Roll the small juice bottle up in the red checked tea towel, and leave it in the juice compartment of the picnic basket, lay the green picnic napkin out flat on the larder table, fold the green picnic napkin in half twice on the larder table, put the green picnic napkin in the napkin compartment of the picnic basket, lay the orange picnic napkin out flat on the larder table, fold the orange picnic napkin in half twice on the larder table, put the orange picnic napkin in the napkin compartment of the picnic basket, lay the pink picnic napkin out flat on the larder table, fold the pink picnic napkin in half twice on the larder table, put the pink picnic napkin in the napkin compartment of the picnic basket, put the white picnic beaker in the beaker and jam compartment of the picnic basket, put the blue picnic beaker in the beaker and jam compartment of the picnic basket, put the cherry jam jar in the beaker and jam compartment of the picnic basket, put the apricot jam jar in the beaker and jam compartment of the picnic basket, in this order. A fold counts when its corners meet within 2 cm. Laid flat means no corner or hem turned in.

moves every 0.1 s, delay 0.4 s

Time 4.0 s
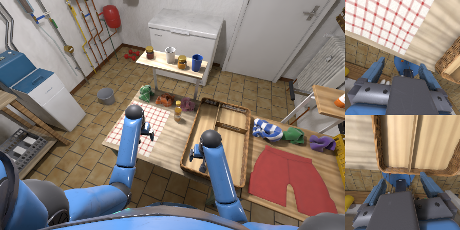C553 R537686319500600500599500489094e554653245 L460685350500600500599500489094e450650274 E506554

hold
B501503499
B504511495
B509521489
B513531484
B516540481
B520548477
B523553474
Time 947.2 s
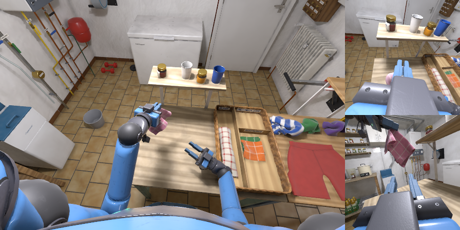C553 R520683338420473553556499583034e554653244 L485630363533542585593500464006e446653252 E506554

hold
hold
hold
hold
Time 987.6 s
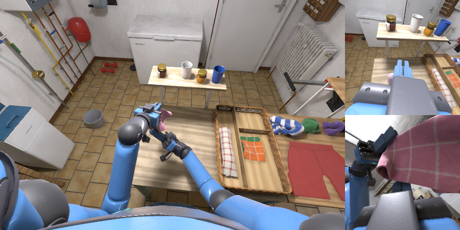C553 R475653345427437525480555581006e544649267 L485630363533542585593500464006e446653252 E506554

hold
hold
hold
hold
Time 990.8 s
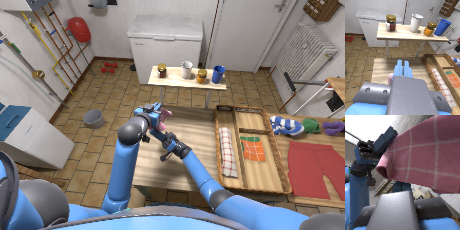C553 R475653345427437525480555581006e544649267 L485630363532542585593500464006e446653252 E506554

hold
hold
hold
hold
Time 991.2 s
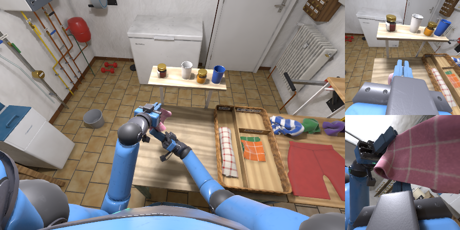C553 R475653345427437525480555581006e544649267 L485630363532542585593500464006e446653252 E506554

hold
hold
hold
hold
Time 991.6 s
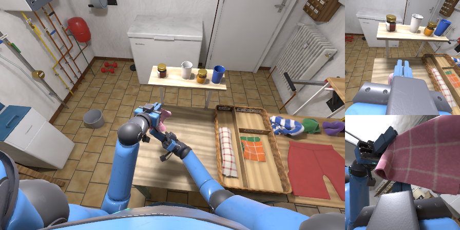C553 R475653345427437525480555581006e544649267 L485630363533542585593500464006e446653252 E506554

hold
hold
hold
hold
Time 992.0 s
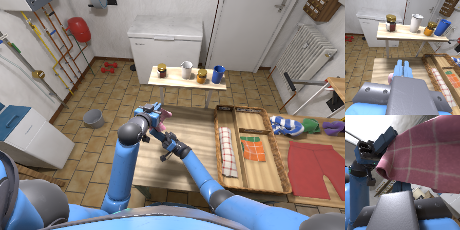C553 R475653345427437525480555581006e544649267 L485630363533542585593500464006e446653252 E506554

hold
hold
hold
hold
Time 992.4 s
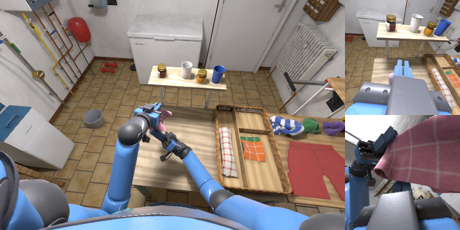C553 R475653345427437525480555581006e544649267 L485630363532542585593500464006e446653252 E506554

hold
hold
hold
hold
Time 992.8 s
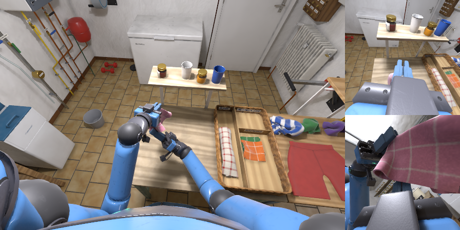C553 R475653345427437525480555581006e544649267 L485630363533542585593500464006e446653252 E506554

hold
hold
hold
hold
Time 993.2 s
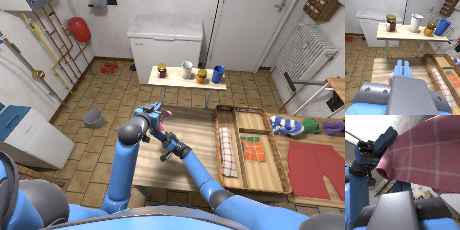C553 R475653345427437525480555581006e544649267 L485630363532542585593500464006e446653252 E506554

hold
hold
hold
hold
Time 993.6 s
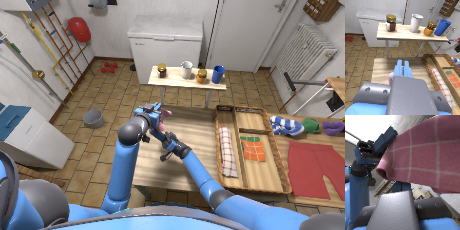C553 R475653345427437525480555581006e544649267 L485630363533542585593500464006e446653252 E506554

hold
hold
hold
hold
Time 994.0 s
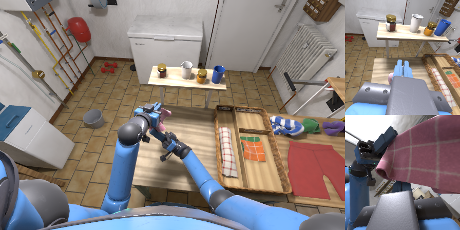C553 R475653345427437525480555581006e544649267 L485630363533542585593500464006e446653252 E506554

hold
hold
hold
hold
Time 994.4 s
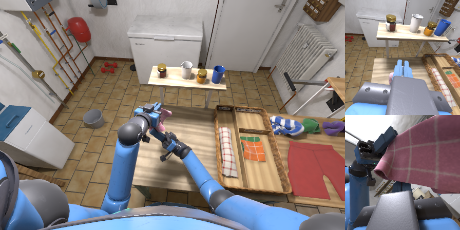C553 R475653345427437525480555581006e544649267 L485630363533542585593500464006e446653252 E506554

hold
hold
hold
hold
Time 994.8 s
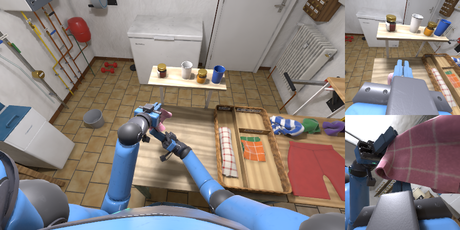C553 R475653345427437525480555581006e544649267 L485630363532542585593500464006e446653252 E506554

hold
hold
hold
hold
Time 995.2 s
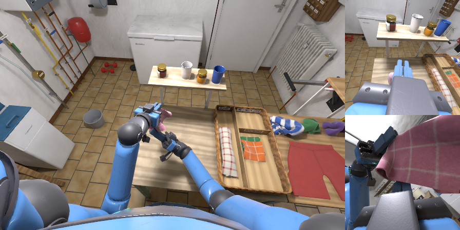C553 R475653345427437525480555581006e544649267 L485630363532542585593500464006e446653252 E506554

hold
hold
hold
hold
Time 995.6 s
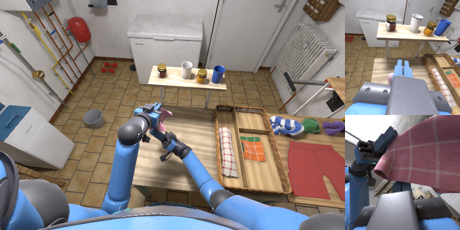C553 R475653345427437525480555581006e544649267 L485630363533542585593500464006e446653252 E506554

hold
hold
hold
hold
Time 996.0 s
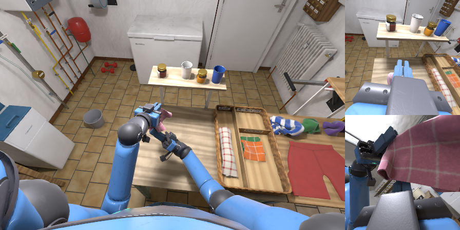C553 R475653345427437525480555581006e544649267 L485630363533542585593500464006e446653252 E506554

hold
hold
hold
hold
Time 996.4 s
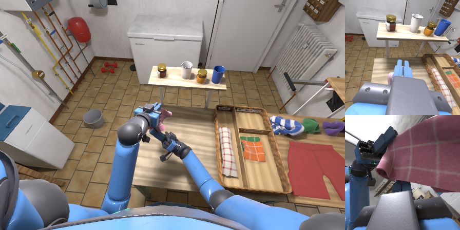C553 R475653345427437525480555581006e544649267 L485630363533542585593500464006e446653252 E506554

hold
hold
hold
hold
